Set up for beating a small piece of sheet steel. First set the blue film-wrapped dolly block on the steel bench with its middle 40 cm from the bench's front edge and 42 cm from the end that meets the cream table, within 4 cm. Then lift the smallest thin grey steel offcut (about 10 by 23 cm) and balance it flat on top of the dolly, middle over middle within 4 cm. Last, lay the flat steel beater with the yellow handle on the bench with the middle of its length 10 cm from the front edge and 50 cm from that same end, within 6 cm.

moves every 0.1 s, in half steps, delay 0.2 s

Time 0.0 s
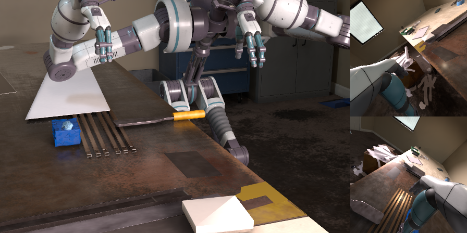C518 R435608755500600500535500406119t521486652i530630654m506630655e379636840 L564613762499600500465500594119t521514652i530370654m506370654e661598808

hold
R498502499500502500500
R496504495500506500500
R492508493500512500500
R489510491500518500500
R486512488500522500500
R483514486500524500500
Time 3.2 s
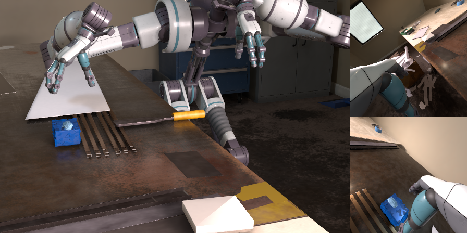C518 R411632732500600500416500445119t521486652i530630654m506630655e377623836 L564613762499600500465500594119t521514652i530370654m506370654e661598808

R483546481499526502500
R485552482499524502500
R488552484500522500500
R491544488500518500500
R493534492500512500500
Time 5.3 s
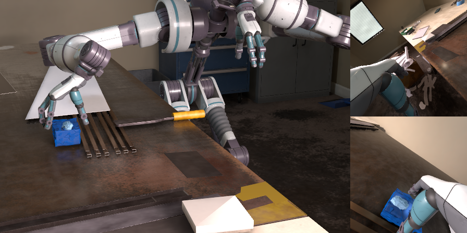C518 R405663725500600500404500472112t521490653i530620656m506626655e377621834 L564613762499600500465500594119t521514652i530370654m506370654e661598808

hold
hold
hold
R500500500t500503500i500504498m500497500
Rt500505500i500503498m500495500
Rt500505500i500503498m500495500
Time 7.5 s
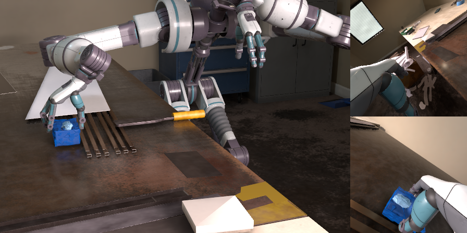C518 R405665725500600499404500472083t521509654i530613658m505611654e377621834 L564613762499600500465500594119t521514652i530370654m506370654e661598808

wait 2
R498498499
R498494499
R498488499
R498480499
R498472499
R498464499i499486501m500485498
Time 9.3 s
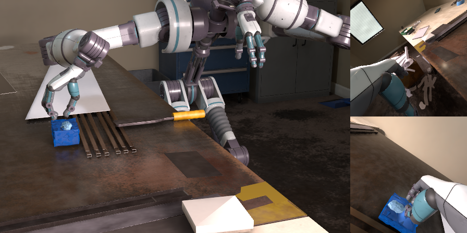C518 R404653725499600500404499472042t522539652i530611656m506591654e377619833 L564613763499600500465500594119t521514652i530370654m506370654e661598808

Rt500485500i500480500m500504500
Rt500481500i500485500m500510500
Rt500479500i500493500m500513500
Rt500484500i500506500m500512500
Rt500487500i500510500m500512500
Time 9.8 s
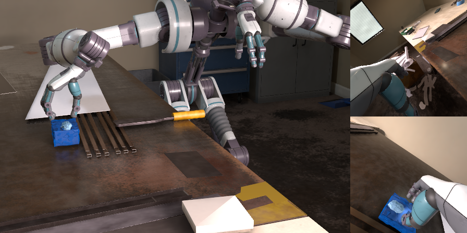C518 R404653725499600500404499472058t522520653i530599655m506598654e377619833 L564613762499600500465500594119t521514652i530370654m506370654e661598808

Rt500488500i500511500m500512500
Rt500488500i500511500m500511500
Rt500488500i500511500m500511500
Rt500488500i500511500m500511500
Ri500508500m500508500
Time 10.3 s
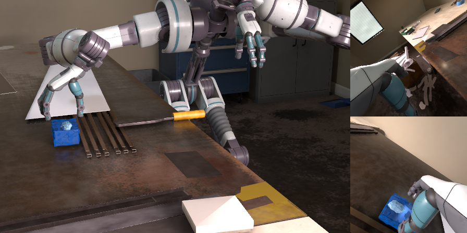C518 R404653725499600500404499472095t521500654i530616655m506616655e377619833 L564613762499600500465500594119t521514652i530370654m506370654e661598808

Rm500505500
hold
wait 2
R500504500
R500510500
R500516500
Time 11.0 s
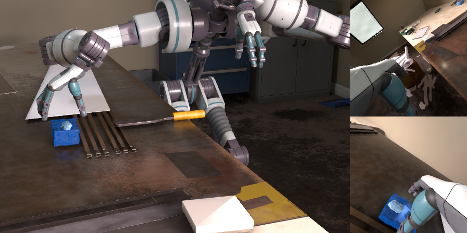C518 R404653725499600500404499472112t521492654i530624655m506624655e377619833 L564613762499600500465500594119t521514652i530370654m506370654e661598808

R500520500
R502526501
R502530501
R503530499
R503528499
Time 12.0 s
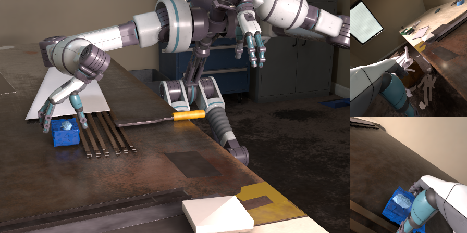C518 R405666725500600500404500472111t521492654i530624655m506624655e377621834 L564613762499600500465500594119t521514652i530370654m506370654e661598808

hold
R500500500
hold
Ri500499500m500499500
Rt500503500i500496500m500495500
Ri500496500
Ri500496500m500495500
Rt500503500i500496500m500495500
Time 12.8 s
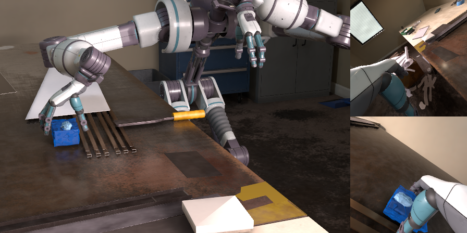C518 R405667725500600500404500472105t521495654i530620655m506620655e377622834 L564613762499600500465500594119t521514652i530370654m506370654e661598808

Ri500496500m500495500
Rt500503500i500496500m500495500
Rt500502500i500497500m500495500
Rt500502500i500497500m500495500
Rt500502500i500496500m500501500
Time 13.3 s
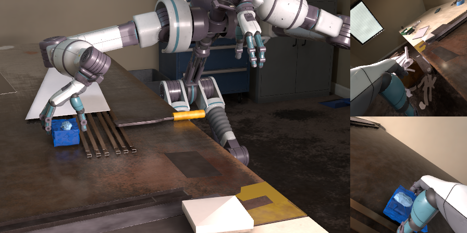C518 R405667725500600500404500472094t522499654i530614655m506613655e377622834 L564613762499600500465500594119t521514652i530370654m506370654e661598808

Rm500501500
Rt500502500i500502500
Rt500502499i500502500
hold
Rt500502500i500501500
Rt500505500
Rt500506500
Rt500504500i500501500
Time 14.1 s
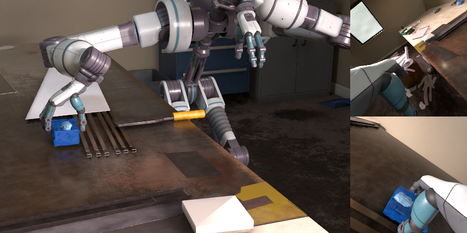C518 R405667725500600500404500472090t522504653i530615655m506614655e377622834 L564613762499600500465500594119t521514652i530370654m506370654e661598808

Rt499500500
Rt500513500i500492501m500495500
Rt501528498i500482500m500490499
Rt502539495i500475500m500486499
hold
Rt502539494i499475499m500485499
hold
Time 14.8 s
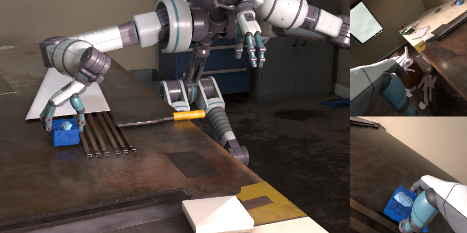C518 R405667725500600500404500472082t521510653i530612655m506613655e377622834 L564613762499600500465500594119t521514652i530370654m506370654e661598808

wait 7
R500498500
R502496501
R502494501
R501492498
R501490498
R502488501
R502486501
R500484500
hold
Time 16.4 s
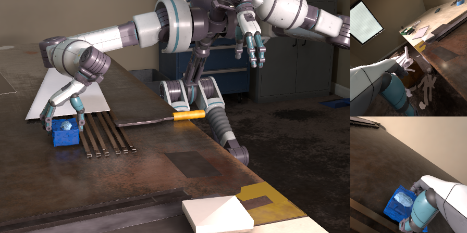C518 R405667725500600501404501472082t521510654i529612655m505613655e377622834 L564614762499600500465500594119t521514652i530370654m506370654e661598808

hold
R502482501
R500480500
R501478498
R502476501
R502472501
R502470501
R502468501
R502472501
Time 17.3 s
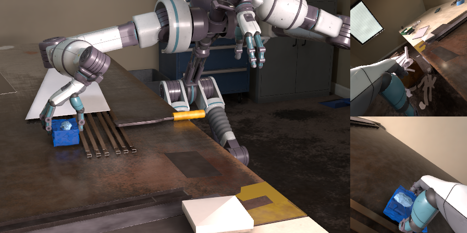C518 R405666725500600501404501472082t522509654i529612655m505612655e377622834 L564614762499600500465500594119t521514652i530370654m506370654e661598808

R502476501
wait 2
R502480501
R500484500
R495490497
R491492492
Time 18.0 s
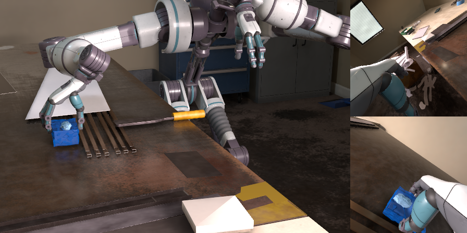C518 R405665724500600500404500472082t521509654i529612655m505612655e377621834 L564614762499600500465500594119t521514652i530370654m506370654e661598808

R487494486
R485494482
R482494478
R484494475
R489494475
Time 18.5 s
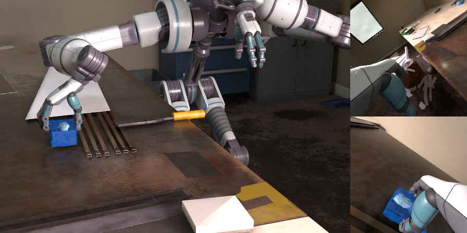C518 R402665721500600500404500472082t521508653i529611655m505611655e377619832 L564614762499600500465500594119t521514652i530370654m506370654e661598808

R493494475
R499494474500498500500
R504494472
R505494471499496502500t506540494
R505494471
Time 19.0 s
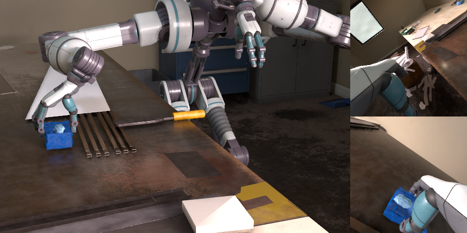C518 R400665715500600501404500472082t519509653i528611655m505612655e378613827 L564613762499600500465500594119t521514652i530370654m506370654e661598808

R505496471
R505496471498498499500
R506494469t508540494m501486498
R504496468500498500500
R505496471
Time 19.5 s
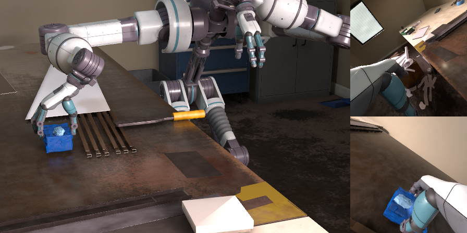C518 R402665708500600500405500470082t518509653i529611655m505612655e380604821 L564613763499600500465500594119t521514652i530370654m506370654e661598808

R503494474500498500500
R502496480
R502496485
hold
hold
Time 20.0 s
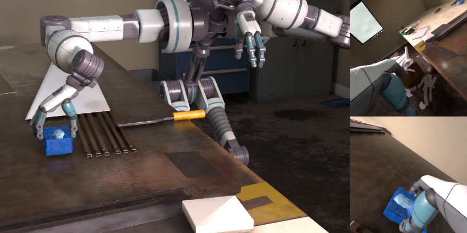C518 R402665702500600500405500469082t520509653i529611655m505611655e382597816 L564614762499600500465500594119t521514652i530370654m506370654e661598808

hold
hold
R503496495500498500500
R504496489
R508496482
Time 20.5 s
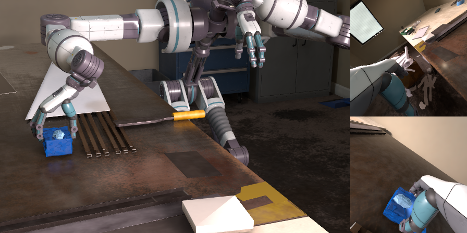C518 R403665701500600500405500468082t521509653i529611655m505611655e382596815 L564614762499600500465500594119t521514652i530370654m506370654e661598808

R512496475
R514496467t508540494e520468465
R516496461e525466461
R517496459e528462459
R518496460e529460461
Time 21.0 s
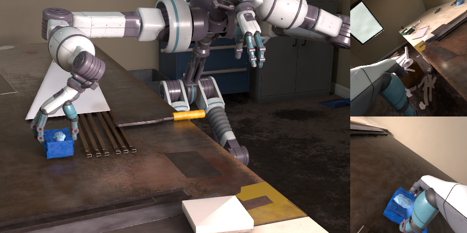C518 R405665695500600500405500468082t520509653i528611655m505612655e387589808 L564613763499600500465500594119t521514652i530370654m506370654e661598808

R517496462
R516496461
R514494460499498502500
R514494460
R516494461
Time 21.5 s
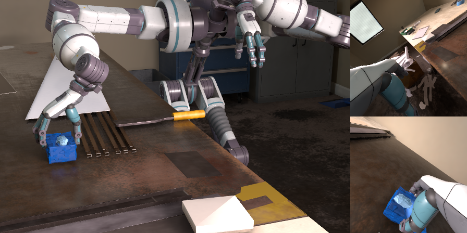C518 R409665685500600500406500467082t521509653i528611655m505612655e395580798 L564613763499600500465500594119t521514652i530370654m506370654e661598808

R515494462
R516494461
R517494462
R517496462
R515496462500498500500
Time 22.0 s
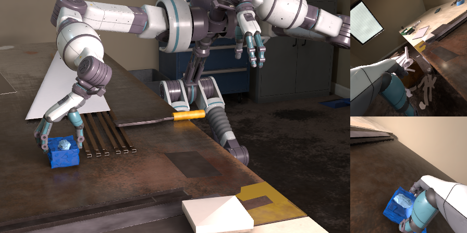C518 R413665675500600500406500467082t521509653i529611655m505612655e403576789 L564613762499600500465500594119t521514652i530370654m506370654e661598808

R516494461
R516494461
R516494461497500501500
R515494462
R515494465
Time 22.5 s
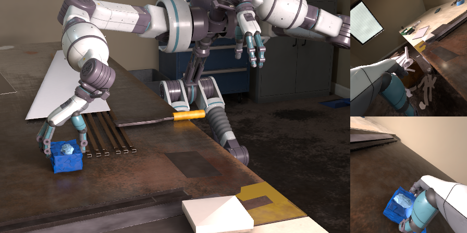C518 R416665666500600500406500466082t521509654i528611655m505611655e412574781 L564614762499600500465500594119t521514652i530370654m506370654e661598808

R518494464
R521494468
R523494472
R526494478
R531494481500498500500
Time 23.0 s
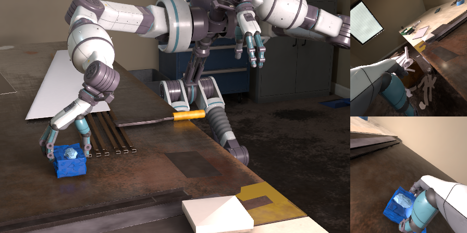C518 R421665658500600500406500466082t521509653i528612655m505612655e420574774 L564614762499600500465500594119t521514652i530370654m506370654e661598808

R536494486
R541494489
R543494493
R545494493
R544496495
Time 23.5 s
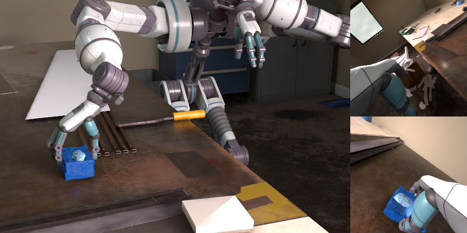C518 R429665654500600500406500465082t522511654i529613655m505613655e426574770 L564614762499600500465500594119t521514652i530370654m506370654e661598808

R544496495t505537494i500473499m500484498
R542496494
R545496493
R542496494
R544496495
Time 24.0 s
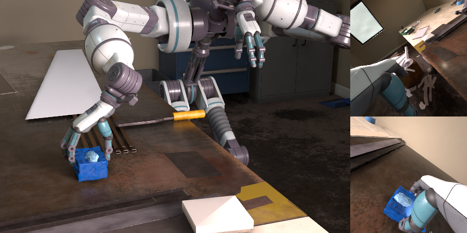C518 R439665652500600500406500465082t523512654i529614655m505614654e431573767 L564614762499600500465500594119t521514652i530370654m506370654e661598808

R543496497t504536494i501472499m501483498
R543496497
R540496498
R539498497
R529498498
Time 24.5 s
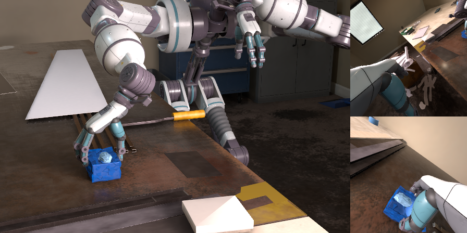C518 R449665651500600500406500465082t522512654i529614655m505614654e437573764 L564614762499600500465500594119t521514652i530370654m506370654e661598808

R519496499
R512496500
hold
hold
hold
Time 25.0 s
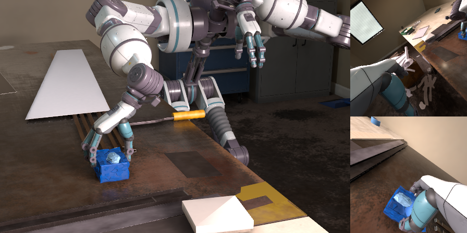C518 R453665650500600500406500465082t522512654i529614655m505614654e440573763 L564614762499600500465500594119t521514652i530370654m506370654e661598808

R499498502t502527497i500479500m500487499
R498498503t500509500i500493501m500496500
R498500503t500499500i500501500m500501500
hold
R496502502i500501500m500501500
Rt500499500
R494508503t500497500i500502500m500502500
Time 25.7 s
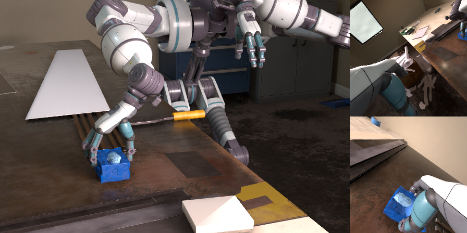C518 R454665650500600500406500465086t523509654i529616654m505616654e440572762 L564614762499600500465500594119t521514652i530370654m506370654e661598808

Rt500493500i500506500m500507500
Rt499486499i500507501m500510500
Rt499486499i500507500m501511500
Rt499487500i501507499m501508500
Rt500490499
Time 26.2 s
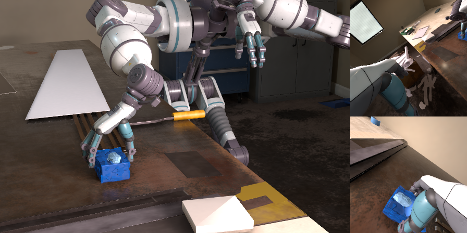C518 R453666651500600500406500465104t522499653i529624655m505624655e440573763 L564614762499600500465500594119t521514652i530370654m506370654e661598808

Rt500493499
R498492499
R498478499
R501460498
R501450498
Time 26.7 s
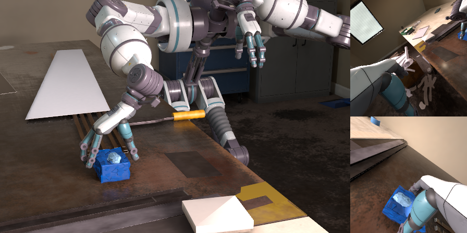C518 R453664651500600500406500465119t522486652i530628654m506630655e439572763 L564614762499600500465500594119t521514652i530370654m506370654e661598808

R504440500499498502500
R508438502499494502500
R518450505500488500500
R527472509500482500500
R535490511500476500500
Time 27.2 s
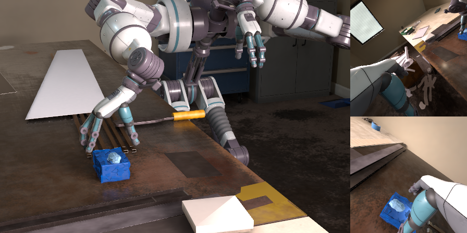C518 R454650651499600499407499462119t522486652i530628654m506630655e438565766 L564614762499600500465500594119t521514652i530370654m506370654e661598808

R541500512500474500500
R543500513500472500500
R543500513501472498500e479500513
R543498513501472498500
R543500513501472498500
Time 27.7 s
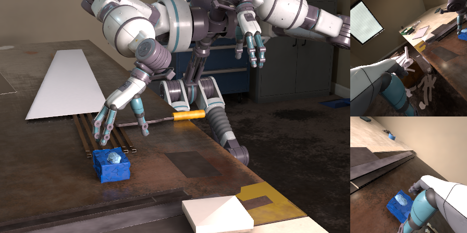C518 R464648654499600499419499442119t522486652i530628654m506630655e433563769 L564614762499600500465500594119t521514652i530370654m506370654e661598808

R545500514500470500500
R544500516500470500500
R542500515501472498500
R540500514501472498500
R543502513499472497500
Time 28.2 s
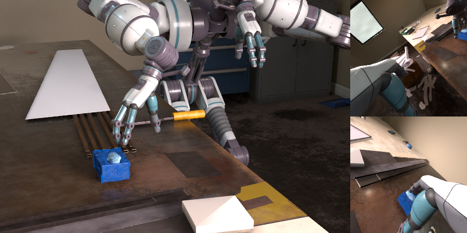C518 R476648658499600500437499422119t522486652i530628654m506630655e430562772 L564613762499600500465500594119t521514652i530370654m506370654e661598808

R545502514499472497500
R543504513500472500500
R541506512500472500500
R537510512501472498500
R535514511501472498500
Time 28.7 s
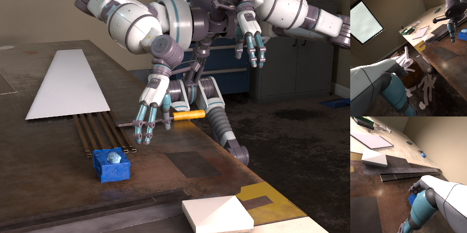C518 R487648662499600499460499408119t522486652i530628654m506630655e428562773 L564613762499600500465500594119t521514652i530370654m506370654e661598808

R534516510501472498500
R534518508500470500500
R533518507500470500500
R533516507501472498500
R530514508499472497500
